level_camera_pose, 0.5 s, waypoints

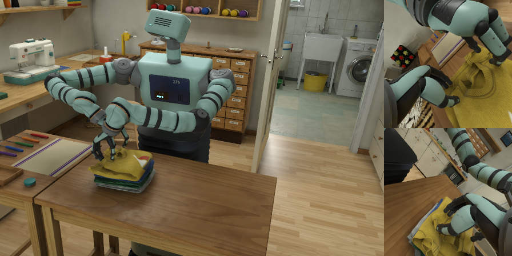R -253 579 1144, 17 98 -4, 96 -18 -22, 30, tips 13 18 105, 18 60 105, 3 61 106. L -276 582 1039, 17 98 -5, 95 -18 -25, 29, tips 13 -19 105, 18 -60 105, 3 -60 105. Base. Camera 689, 2 40 92, 100 -5 0
R437645536517598496596482478030t500500500i500500500m500500500 L431645510517598495595482475029t500500500i500500500m500500500 B500500500

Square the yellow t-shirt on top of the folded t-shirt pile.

R436650536517598496596482478030t500500499i500499500m500499499 L431651510517598495595483475029t500501499
